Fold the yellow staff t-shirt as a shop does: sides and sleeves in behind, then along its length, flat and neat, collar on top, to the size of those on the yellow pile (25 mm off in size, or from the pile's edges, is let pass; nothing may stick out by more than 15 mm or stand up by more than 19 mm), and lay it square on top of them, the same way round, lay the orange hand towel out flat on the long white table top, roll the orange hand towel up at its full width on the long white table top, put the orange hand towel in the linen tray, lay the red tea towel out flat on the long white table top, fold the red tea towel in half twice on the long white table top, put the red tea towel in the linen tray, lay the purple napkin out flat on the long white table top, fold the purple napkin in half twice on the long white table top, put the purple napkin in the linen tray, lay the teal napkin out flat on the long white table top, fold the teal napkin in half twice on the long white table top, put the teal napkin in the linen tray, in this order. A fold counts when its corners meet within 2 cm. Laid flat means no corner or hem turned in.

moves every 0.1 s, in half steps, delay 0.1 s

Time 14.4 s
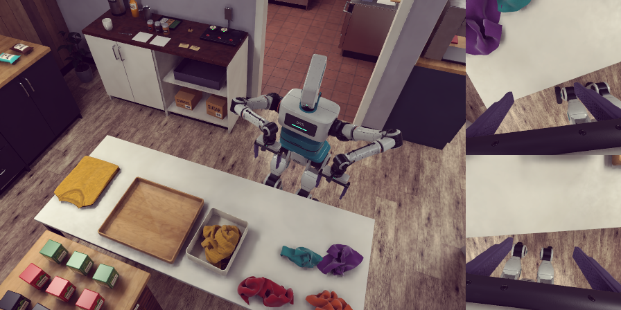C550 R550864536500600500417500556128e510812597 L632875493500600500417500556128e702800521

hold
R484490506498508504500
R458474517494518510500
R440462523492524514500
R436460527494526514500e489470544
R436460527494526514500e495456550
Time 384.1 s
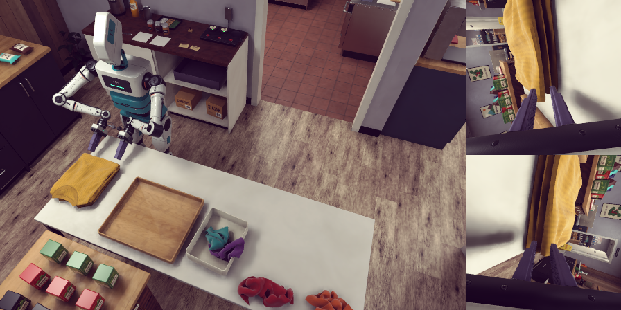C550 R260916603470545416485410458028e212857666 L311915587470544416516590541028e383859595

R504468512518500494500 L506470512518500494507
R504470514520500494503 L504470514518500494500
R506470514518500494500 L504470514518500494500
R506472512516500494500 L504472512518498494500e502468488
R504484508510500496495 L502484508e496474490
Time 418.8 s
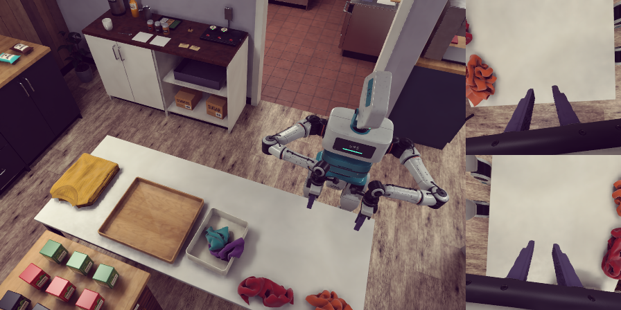C550 R603872470495599487466486407038e550818527 L659879437487597477541526588041e742828451

L487546426480514512494
L489546426480514510500
L489544426480514510494
L489544426480516512500
L487544426480516512500e520522510
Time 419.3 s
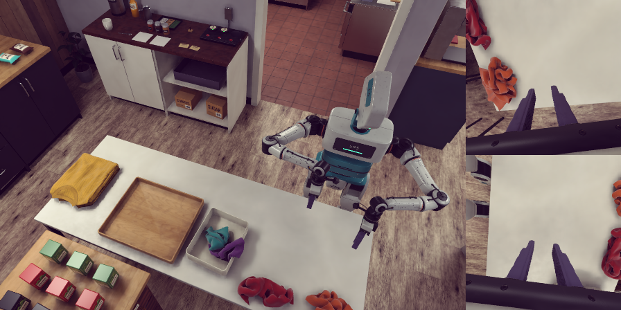C550 R603872470495599487466486407038e550818527 L656892417474589463549545575034e747837454

L487544428480514512500
L487544430480514512500
L481546438484514512500
L475546446488512510500
L471546450488510510500
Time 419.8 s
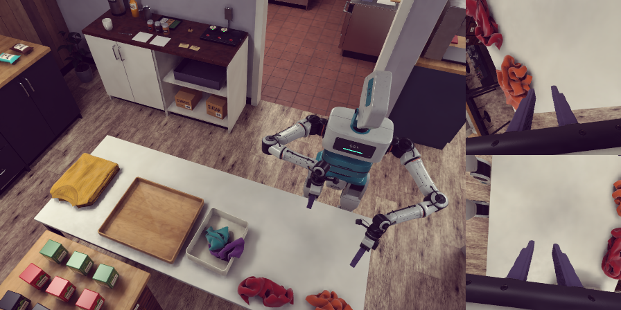C550 R603872470495599487466486407038e550817527 L652905399459579455553561559034e747844455

L471544450488510512500
L471544450490512512500
L471544450490512510500
L471546450490510510500
L471542454490510510500
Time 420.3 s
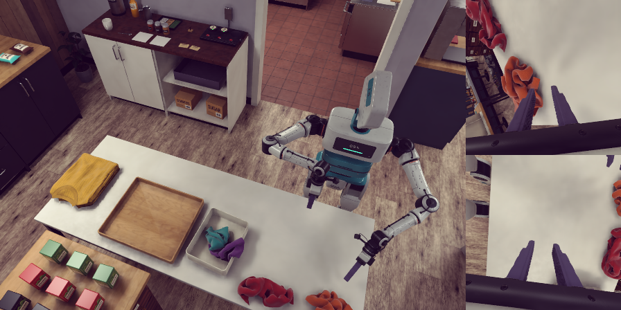C550 R603872470495599487466486407038e550817527 L644917385448571453552571548034e738851456

L484526472
hold
L498498498498500502500
hold
hold
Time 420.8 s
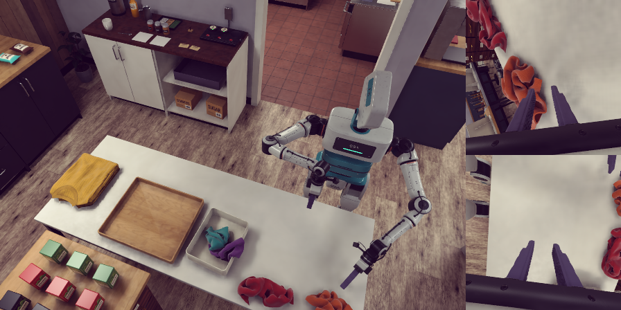C550 R603872470495599487466486407038e550817527 L641922380443567452551575543034e735853456

L498502500494506490500
L494502500486512482500
L492500498484514478500
L492500498484514478500
L494502498484514478500
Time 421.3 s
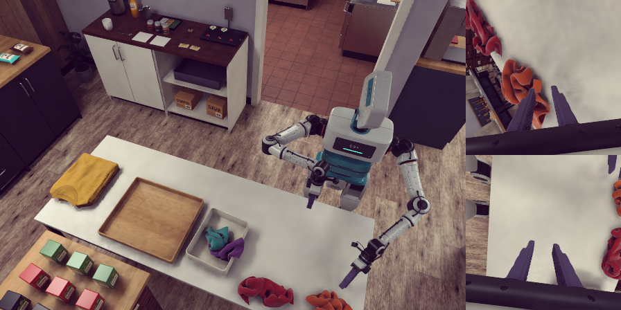C550 R603872470495599487466486407038e550817527 L640922380447569450564571530034e731852455

L494502498484514478500
L492500498484514478500
L492500498484514478503
L492500498484514478500
L494500498484512478500
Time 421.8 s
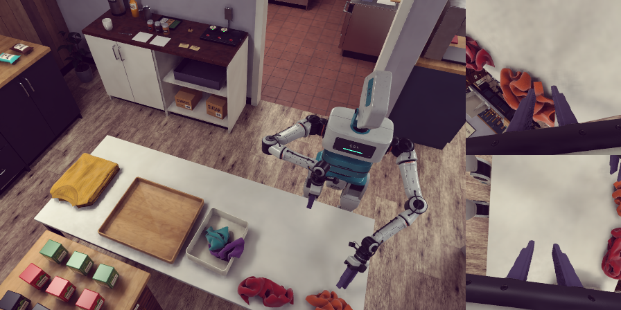C550 R603872470495599487466486407038e550817527 L638922379455571446580559510034e726850454

L494500498484514478500e480486494
L492500500486514478496
L492498498486514478500
L492500498484514478500
L494500496484514478500
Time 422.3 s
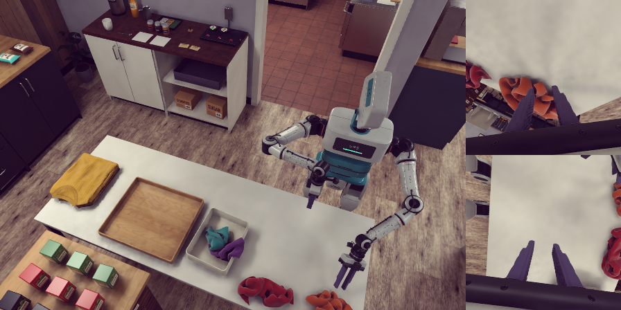C550 R603872470495599487466486407038e550817527 L636922379462571440591541491032e721847453

L492500498484514478500
L494500498484514478500
L492500498484514478500
L492498498484514478500
L492498498484514478500
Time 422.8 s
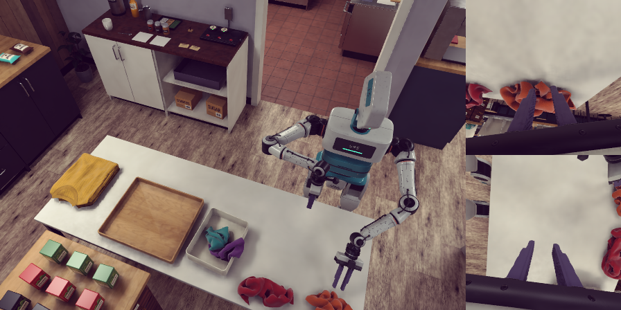C550 R603872470495599487466486407038e550817527 L634922378468568434595518473032e715846454

L492498496484514480500
L492500496486512480500
L494500498492506488500
L498498500496502496500
hold
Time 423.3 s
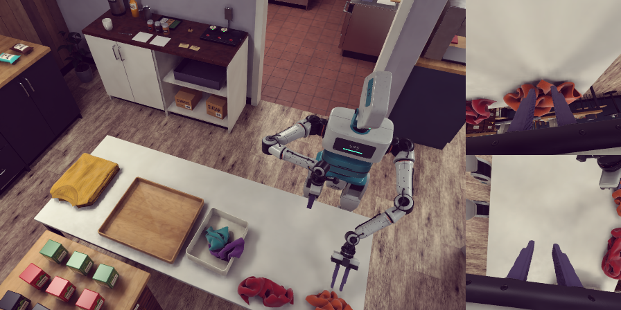C550 R603872470495599487466486407038e550817527 L632921377472564429593500463032e711846454

hold
hold
hold
L498510496
L496520492502500500504
L494524492
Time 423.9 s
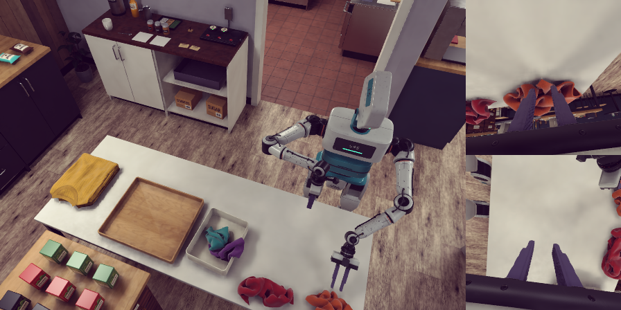C550 R603872470495599487466486407038e550817527 L632923377471564429593500463032e710847455

L494522492
L492520490
L494516488498500500497
L496510490
L498504492500500500493
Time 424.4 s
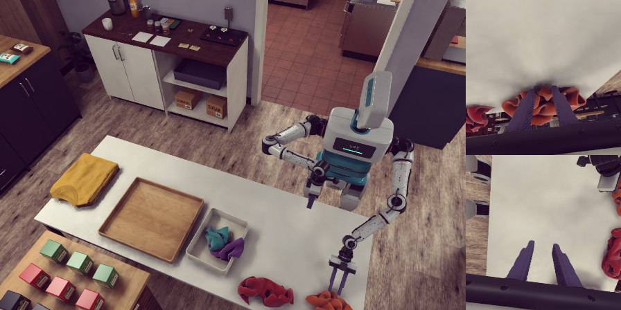C550 R603872470495599487466486407038e550817527 L630928374472565429593500463036e704851458

L496500492500500500492
L496498494
L498498496
hold
L500500500
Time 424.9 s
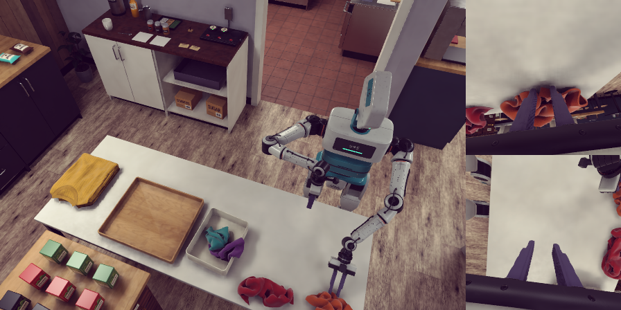C550 R603872470495599487466486407038e550817527 L629928372472564429593500463028e703851458

L500500500500500500495
hold
hold
hold
L500500500500500500493
hold
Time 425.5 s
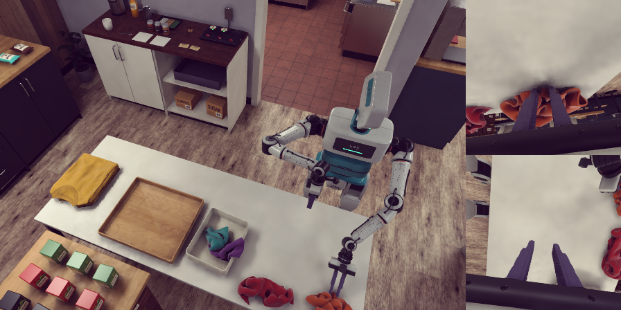C550 R603872470495599487466486407038e550817527 L629928372472564429593500463016e703851458

L500500498
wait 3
L500500500500500500495
hold
L500500498
hold
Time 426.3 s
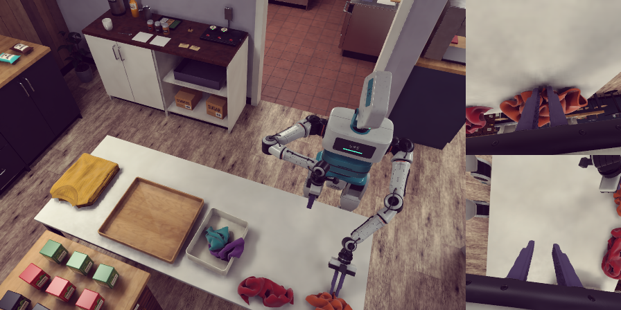C550 R603872470495599487466486407038e550817527 L629928372471564429593500463016e702851458

hold
hold
L500500500500500500496
L498500500
hold
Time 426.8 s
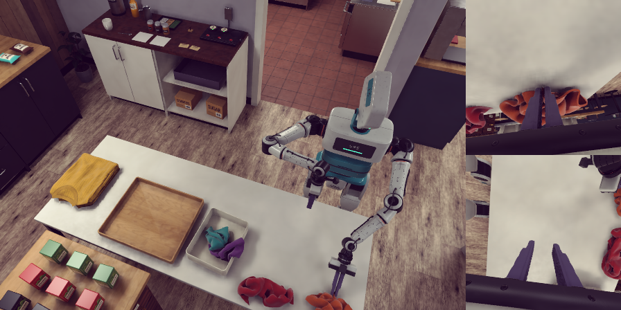C550 R603872470495599487466486407038e550817527 L629928372471565429593500462006e702851459

hold
hold
hold
L500500498
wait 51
R484504496488492502500 L506496516
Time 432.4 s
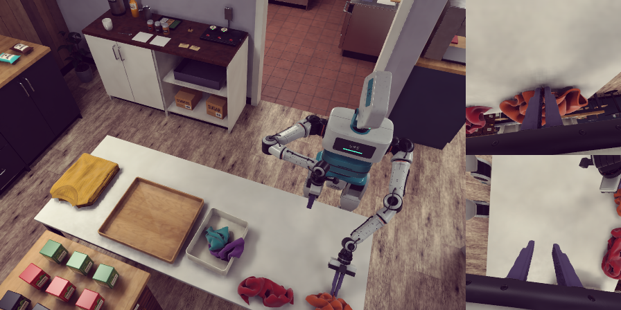C550 R603872470495599487466486407038e550817527 L629928372471565429593500462006e702851459

R466506495478484506500 L513490532
R462506497474482506500 L515486538
R464506495474480506500 L513488542
R470506491474480504500 L517486550
R476508490474480502500 L519480558e546478485
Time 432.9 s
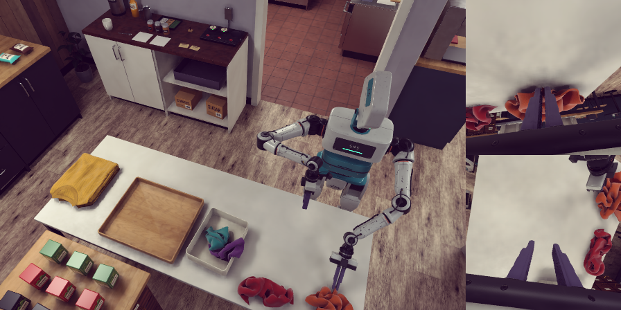C550 R594873468494594466482465408038e542821542 L632925381471564429593500462006e714848454

R480508492476480502500 L521478562e544478487
R480506492476478502500 L523480566e542484491
R482506490476478500500 L525482564e538486495
R482508492476480500500 L523478562
R486506494478482500500 L519462552500502500500
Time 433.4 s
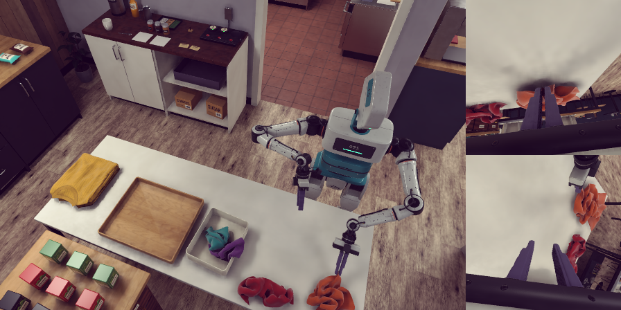C550 R589875466502583444501444417038e537826560 L639919399471564429593500462006e725843452

R492506494480482498500 L515446540500504500500
R496504492482482496500 L513440534502506500500
R494506492484482496500 L513438534502506498500
R494506492482482496500 L513438536500506498500
R494506494482482496500 L513438538500504500500
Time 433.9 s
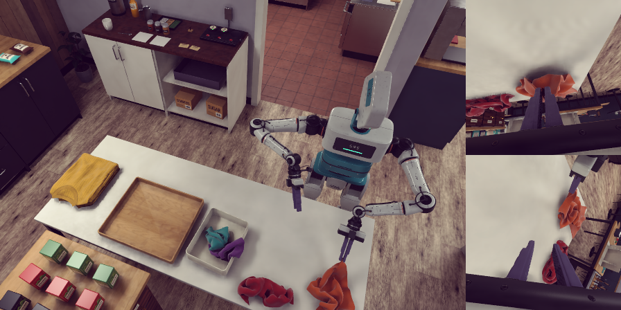C550 R587877464514572432513430430038e536829574 L643904410468564431591500458006e734834451

R494506496482482496500 L513438536500504500500
R496506496482482496500 L513438534500506498500
R498504496486484496500 L506432522500506500500
R498502496490488496500 L502426510500506500500
R500502496492490494500 L500424504498506500500e520452504
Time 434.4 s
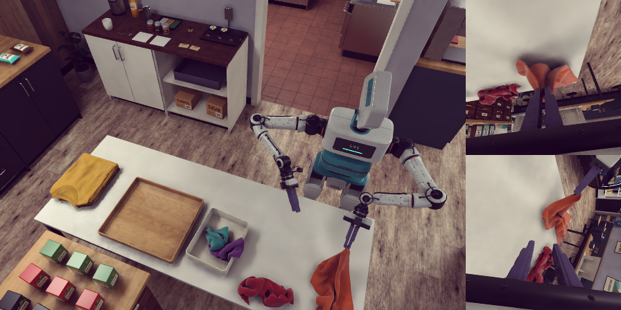C550 R586878462528560425521420444038e537829582 L646886418464564432588500453006e741824451

R500502498492490496500 L500424504498506500500e518452506
R498502498492488496500 L502424504500506500500
R500504498492488496500 L502424504500506502500
R500502498492490496500 L500424502498506502500
R500502500492490496500 L500424502498506500500
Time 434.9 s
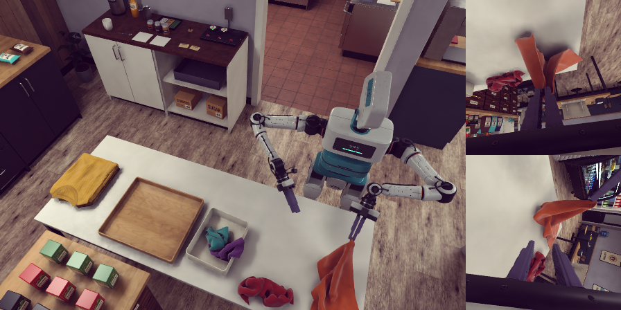C550 R585879462538552424523415453038e537830584 L646865419459563434585500448006e747813454

R498502498492488496500 L502422504498506500500
R498502498492490496500 L502422504498506502500
R498500498494494498500 L502424502498506502500
R498500500496496500500 L500426500498506502500
R500500500496496498500 L500428500498506502500e510468514
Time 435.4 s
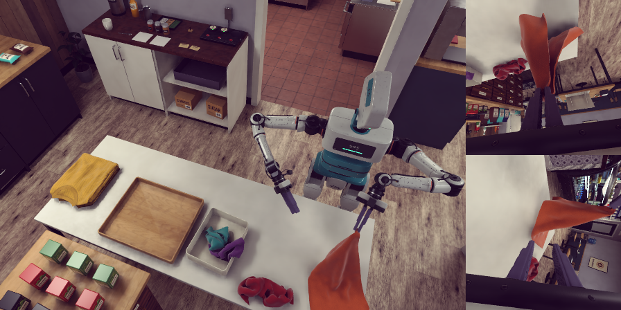C550 R585879461545546424524411460038e537831584 L647843420455561435582500443006e751804457

L500428500498506502500
R500498500498498498500 L500426500496506502500
R502500500498496498500 L500428500
L500426498498504502500
R500500500498498500500 L500428498498506502500
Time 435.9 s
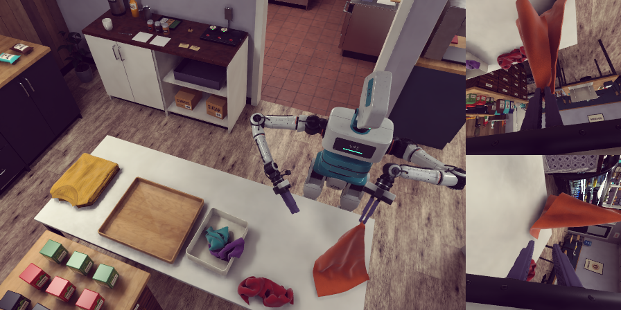C550 R585879461548544424523410463038e537831584 L647823420451559436579500439006e752797460

R500498500496496500500 L502428500496506502500
L500434500496506502500
R500500500500498498500 L498460500
R500500500500500498500 L500486500
hold
